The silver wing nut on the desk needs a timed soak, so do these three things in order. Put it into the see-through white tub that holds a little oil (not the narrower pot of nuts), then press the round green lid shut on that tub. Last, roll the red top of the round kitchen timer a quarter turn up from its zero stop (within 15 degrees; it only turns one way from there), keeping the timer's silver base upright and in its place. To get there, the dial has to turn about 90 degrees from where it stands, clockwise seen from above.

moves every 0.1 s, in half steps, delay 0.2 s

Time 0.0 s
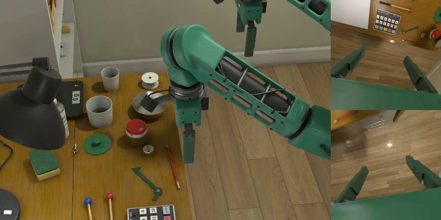C544 R558733558500600500491500600104e638700518 L513722455500600500490500600104e595694423

hold
B500499504
B501495513
B502489527
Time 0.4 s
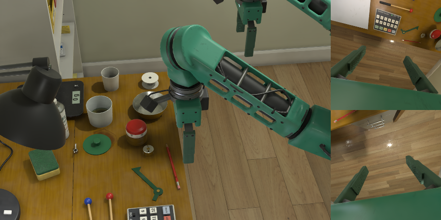C544 R558733558500600500491500600104e638700518 L513722455500600500490500600104e595694423

B503484541
B504479554
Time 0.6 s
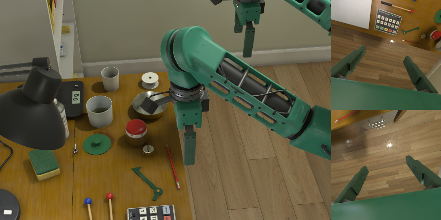C544 R555733557500600500488500599104e637700519 L513722453500600500488500599104e596694423

B505475563
B506472571
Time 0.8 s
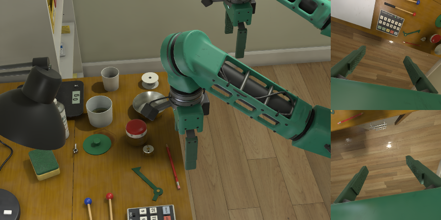C544 R548733556500600500482500598104e633700522 L513722449500600500482500598104e597694424

B507471575
B507471577
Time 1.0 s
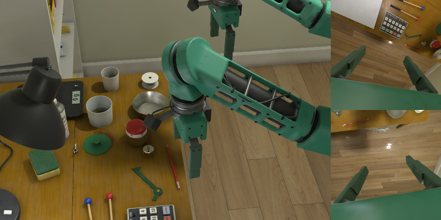C544 R538733553500600500472500596104e626700527 L514722443500600500472500596104e600694426

B507470578
B506472574
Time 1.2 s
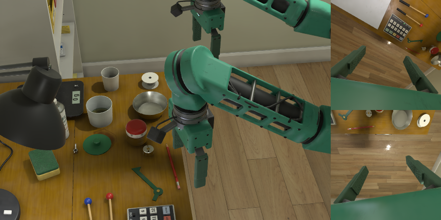C544 R527733548500600500462500592104e618700532 L515722436500600500462500592104e602694429

B506474568
B505477561
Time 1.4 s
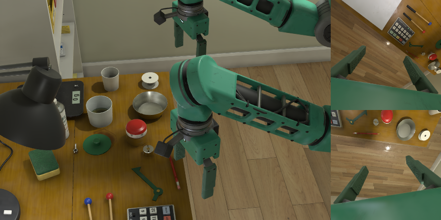C544 R517733542500600500452500588104e608700536 L517722429500600500452500587104e605694432

B504481550
B503485538
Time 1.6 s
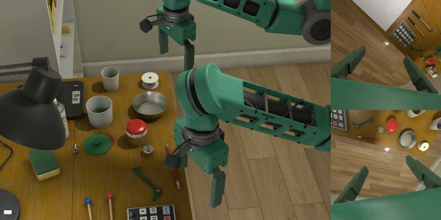C544 R508733535500600500443500582104e599700539 L520722423500600500443500582104e607694435

B502490525
hold
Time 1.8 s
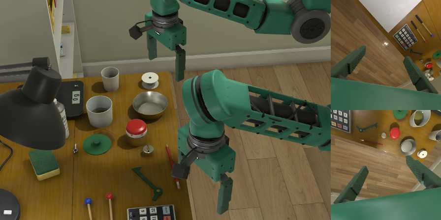C544 R502733530500600500438500578104e592700540 L522722419500600500438500578104e608694437

hold
hold
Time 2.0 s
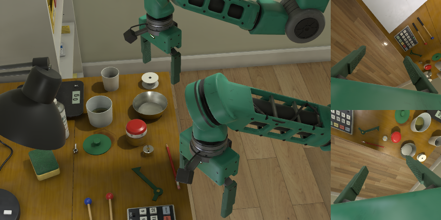C544 R500733528500600500435500576104e588700541 L523722418500600500435500576104e608694438

hold
hold
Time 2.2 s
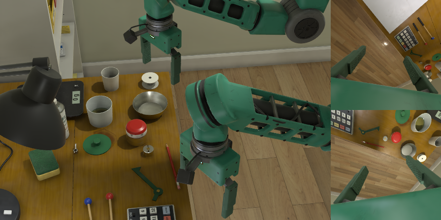C544 R500733528500600500435500576104e588700541 L523722417500600500435500576104e608694438

R500504500 L500504500
R500514500e500514500 L500514500e500514500
R500530500e500532500 L500530500e500532500
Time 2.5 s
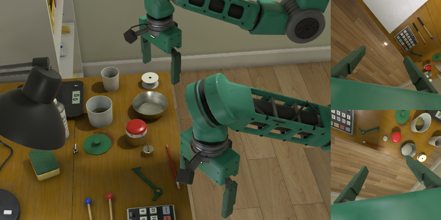C544 R500733528500600500435500576104e588700541 L523722418500600500435500576104e608694438

R500546500e500544500 L500546500e500546500
R500556500e503548501 L500556500e503548501
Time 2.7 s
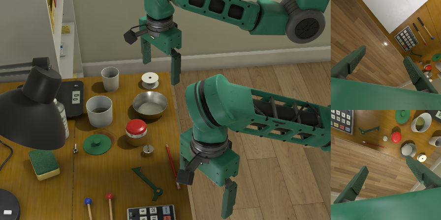C544 R500734528500600500435500576104e588701541 L523723418500600500435500576104e608694438

R500552500e503546501 L500554500e503546501
R500546500e502546499 L500548500e502544499
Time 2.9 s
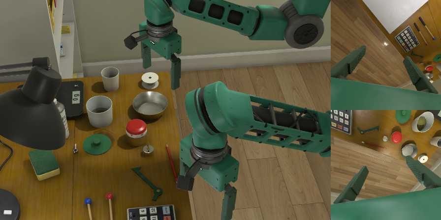C544 R500739528500600500435500576104e588706541 L523728418500600500435500576104e608699438

R500544500e500544500 L500542500e500542500
R500542500e500542500 L500542500e500542500
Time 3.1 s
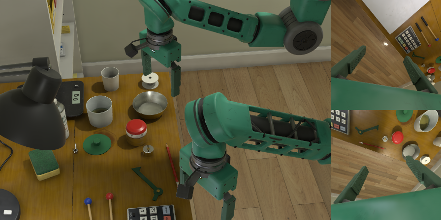C544 R500744528500600500435500576104e589711541 L523734418500600500435500576104e609704438

R502540499e500542500 L500540500e500542500
R500530500e498540501 L500530500e497540499
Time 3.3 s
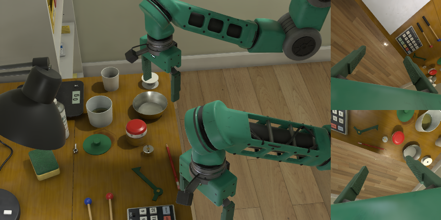C544 R500749528500600500435500576104e589715541 L523738418500600500435500576104e609708438

R500516500e497524499 L500514500e496526500
hold
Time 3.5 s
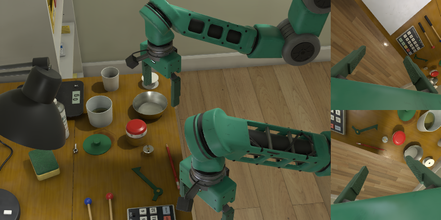C544 R500753528500600500435500576104e589720541 L523743418500600500435500576104e609713438

hold
hold
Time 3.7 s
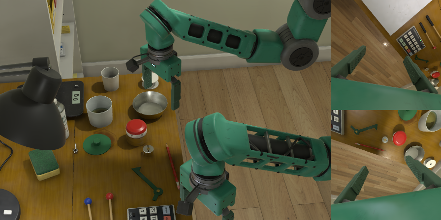C544 R500755528500600500435500576104e588723541 L523745418500600500435500576104e608716438

hold
R480506499500494500460
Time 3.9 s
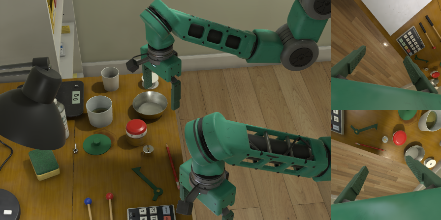C544 R500755528500600500435500576104e588723541 L523744418500600500435500576104e608716438

R459512498500486500460
R434520495500478500460
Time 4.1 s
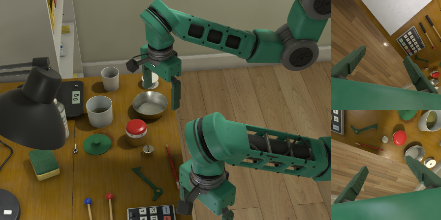C544 R500755528500600500435500576104e588723541 L523744418500600500435500576104e608716438

R417526494500474500500
R404530493501470502460
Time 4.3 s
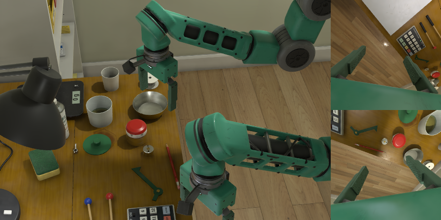C544 R496756528500600500432500573104e585723540 L523744418500600500435500576104e608716438

R397532493501466502460
R395534494501464502460
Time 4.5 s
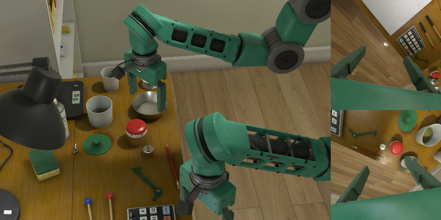C544 R488759527501600500425501566092e577724539 L523744418500600500435500576104e608716438

R395532494499466503460
R397532493499466503460
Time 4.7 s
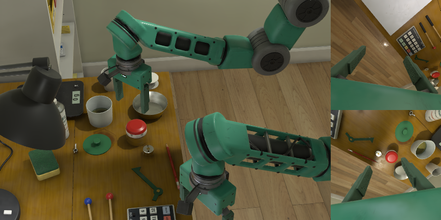C544 R477763526501600500418500557074e567724538 L523744418500600500435500576104e608716438

R397532493501466502466
R395532494501466502500
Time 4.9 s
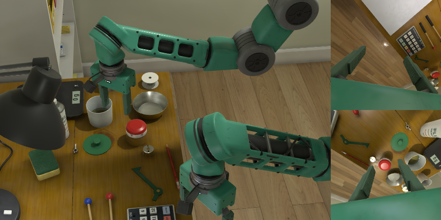C544 R466766525501600500411500546056e558723537 L523744418500600500435500576104e608716438

R397536493499466503500
R412554494499466503500
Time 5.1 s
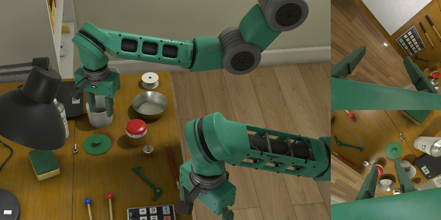C544 R456769525501600500406501535038e548721536 L523744418500600500435500576104e608716438

R434574495499466503500
R463588497501468502500
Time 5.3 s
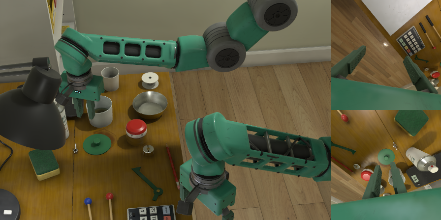C544 R445773524501600500403501523022e538717535 L523744418500600500435500576104e608716438

R487586499501472502500
R500570500499478503500
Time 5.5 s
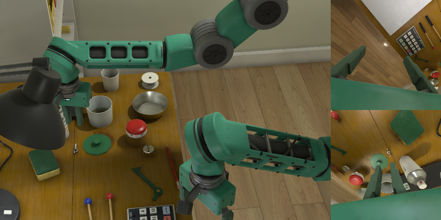C544 R438780523501600500401501511022e531714534 L523744418500600500435500576104e608716438

R502548499499486503500
R498524501
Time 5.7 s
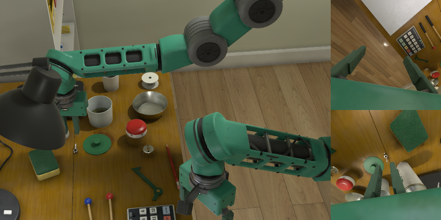C544 R436789523501600500400501501022e528713534 L523744418500600500435500576104e608716438

R500510500
hold
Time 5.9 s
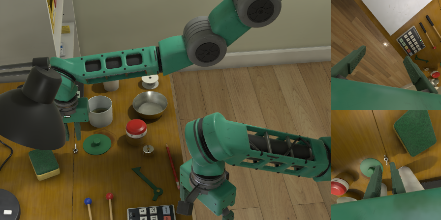C544 R436794523501600500400501495022e528713534 L523744418500600500435500576104e608716438

hold
hold
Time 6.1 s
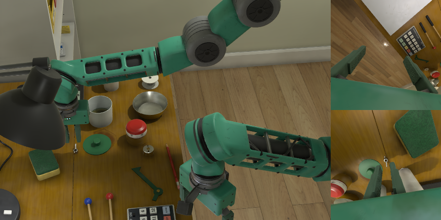C544 R436795523500600500400500495022e528713534 L523744418500600500435500576104e608716438

R500500500500498500500
hold
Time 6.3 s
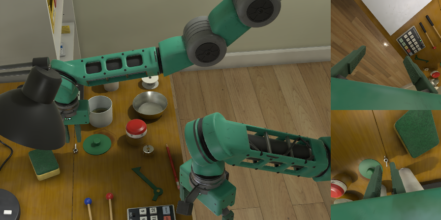C544 R436796523500600500400500495022e528713534 L523744418500600500435500576104e608716438

hold
R500518500
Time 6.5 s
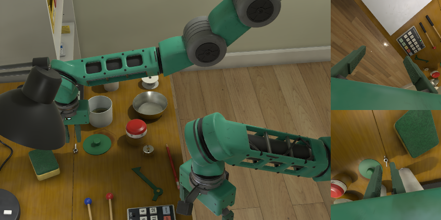C544 R436796523500600500400500494022e528713534 L523744418500600500435500576104e608716438

R500536500
R502546499
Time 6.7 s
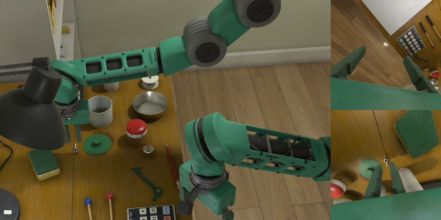C544 R436796523500600500400500494022e528713534 L523744418500600500435500576104e608716438

R500544500500500500478
R500536500
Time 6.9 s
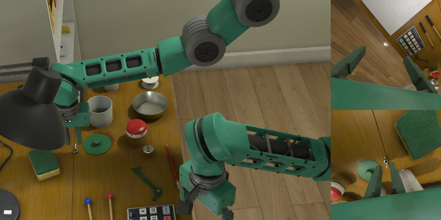C544 R436799523500600500400500494022e527712533 L523744418500600500435500576104e608716438

R500528500
R500516500
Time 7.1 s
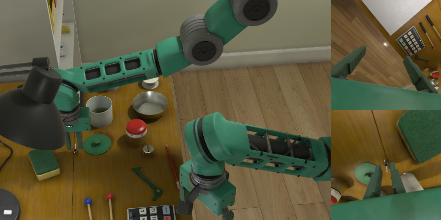C544 R436804523501600500400501494022e525711533 L523744418500600500435500576104e608716438

hold
hold
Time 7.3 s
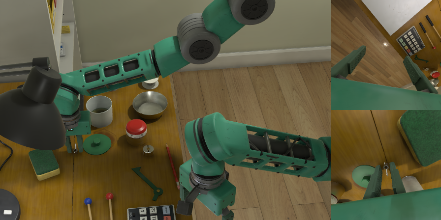C544 R436807523501600500400501494022e524710533 L523744418500600500435500576104e608716438

hold
hold
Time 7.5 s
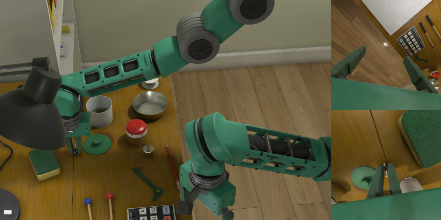C544 R436808523500600500400500494012e523710533 L523744418500600500435500576104e608716438

hold
R500482500
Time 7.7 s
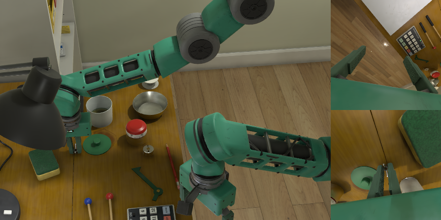C544 R436808523500600500400500494012e524710533 L523744418500600500435500576104e608716438

R500460500
R500434500
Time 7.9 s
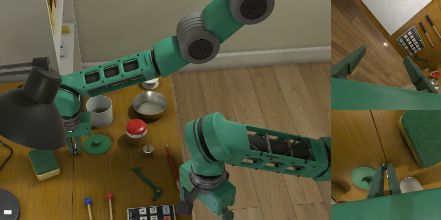C544 R436808523500600500400500494012e524710533 L523744418500600500435500576104e608716438

R501418502500500500500
R505414513
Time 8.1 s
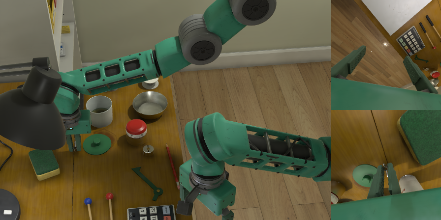C544 R436804523500600500400500494012e526711533 L523744418500600500435500576104e608716438

R513422529
R527452556
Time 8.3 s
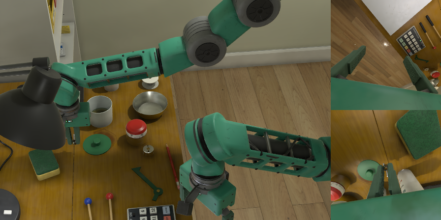C544 R436796524500600500400500494012e529713534 L523744418500600500435500576104e608716438

R538478580
R545498594
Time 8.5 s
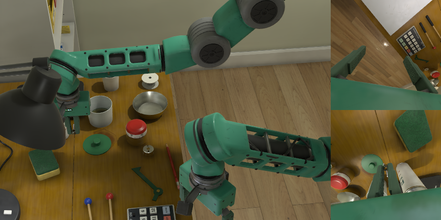C544 R437787526499600500400499494012e532715535 L523744417500600500435500576104e608716438

R544502597
R540504590
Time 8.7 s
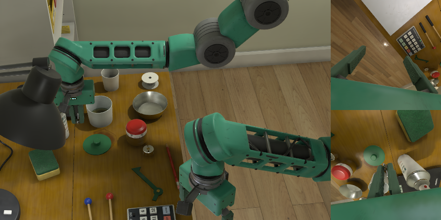C544 R441784534500600500400500494012e536717537 L523744417500600500435500576104e608716438

R535504577
R527502561
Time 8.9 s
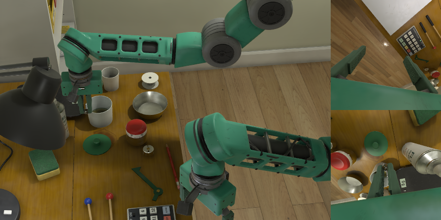C544 R446785544500600500400500494012e540719540 L523744418500600500435500576104e608716438

R519502540
R509502518
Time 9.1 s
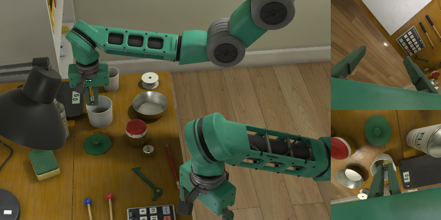C544 R449785552500600500400500494012e544720542 L523744418500600500435500576104e608716438

R502500506
hold
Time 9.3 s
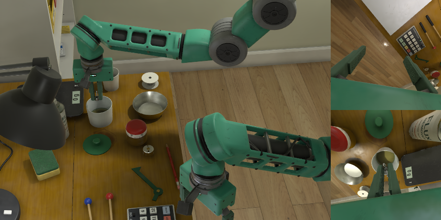C544 R451785557500600500400500494012e545721543 L523744418500600500435500576104e608716438

hold
hold
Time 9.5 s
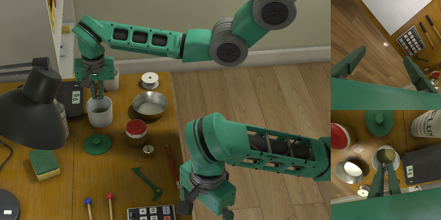C544 R452785558500600500400500494012e545721544 L523744418500600500435500576104e608716438

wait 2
R499520498
R501542497
R504564499
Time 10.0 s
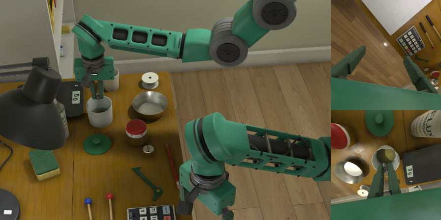C544 R452785558500600500400500494012e545721544 L523744418500600500435500576104e608716438

R502574499
R500568500
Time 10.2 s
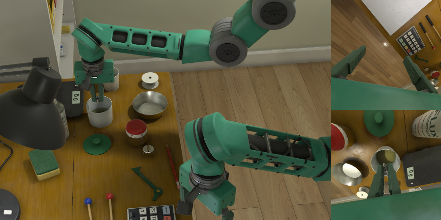C544 R452789558500600500400500494012e545721544 L523744418500600500435500576104e608716438

R498556501
R498538501
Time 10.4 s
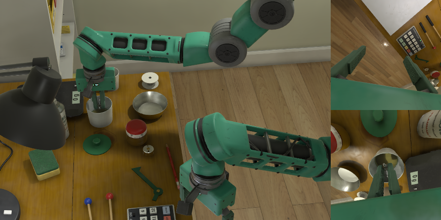C544 R452797557501600500400501494012e544721544 L523744418500600500435500576104e608716438

R502528499500500500514
R500512500501500502510
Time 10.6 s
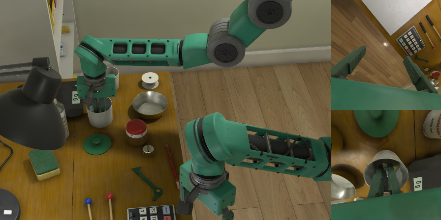C544 R452803557500600500400500494012e543721544 L523744418500600500435500576104e608716438

hold
hold
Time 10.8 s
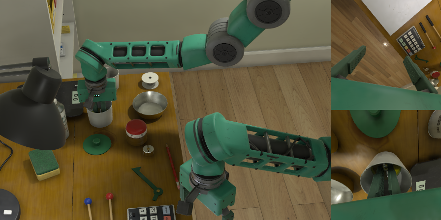C544 R452806557500600500400500494012e543721544 L523744418500600500435500576104e608716438

hold
hold
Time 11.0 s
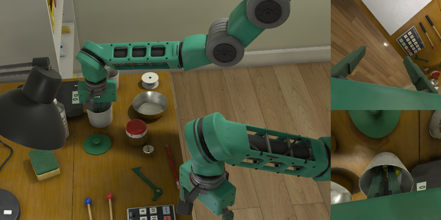C544 R452806558500600500400500494013e543721544 L523744418500600500435500576104e608716438

hold
hold
